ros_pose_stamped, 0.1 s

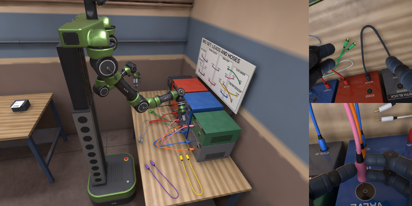R 632 -103 192, 15 0 -99, 1 100 0, 9, tips 0 -13 128, 12 13 130, -12 13 130. L 331 394 275, 19 -9 -98, 42 91 0, 70, tips 0 44 144, 12 -43 145, -12 -43 145. Base. Camera 164 -1067 1061, 19 80 -56, 98 -20 4
right_pose: {position: {x: 0.6322, y: -0.1027, z: 0.1918}, orientation: {x: 0.007, y: 0.997, z: -0.001, w: 0.076}}
right_gripper: {position: 0.0087}
right_thumb: {thumb_x: 0.0000, thumb_y: -0.0126, thumb_z: 0.1280}
right_index: {index_x: 0.0115, index_y: 0.0131, index_z: 0.1302}
right_middle: {middle_x: -0.0115, middle_y: 0.0132, middle_z: 0.1296}
left_pose: {position: {x: 0.3315, y: 0.3936, z: 0.2747}, orientation: {x: 0.216, y: 0.971, z: -0.023, w: 0.102}}
left_gripper: {position: 0.0704}
left_thumb: {thumb_x: 0.0000, thumb_y: 0.0444, thumb_z: 0.1439}
left_index: {index_x: 0.0115, index_y: -0.0430, index_z: 0.1452}
left_middle: {middle_x: -0.0115, middle_y: -0.0432, middle_z: 0.1450}
base: {forward: 0.0000, left: 0.0000, turn_left: 0.000}

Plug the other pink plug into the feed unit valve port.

right_pose: {position: {x: 0.6368, y: -0.1028, z: 0.1952}, orientation: {x: -0.002, y: 0.994, z: 0.000, w: 0.107}}
right_gripper: {position: 0.0000}
right_thumb: {thumb_x: 0.0000, thumb_y: -0.0102, thumb_z: 0.1268}
right_index: {index_x: 0.0115, index_y: 0.0109, index_z: 0.1292}
right_middle: {middle_x: -0.0115, middle_y: 0.0107, middle_z: 0.1286}
left_gripper: {position: 0.0705}
left_thumb: {thumb_x: 0.0000, thumb_y: 0.0445, thumb_z: 0.1439}
left_index: {index_x: 0.0115, index_y: -0.0431, index_z: 0.1451}
left_middle: {middle_x: -0.0115, middle_y: -0.0433, middle_z: 0.1449}
base: {forward: 0.0000, left: -0.0001, turn_left: 0.000}
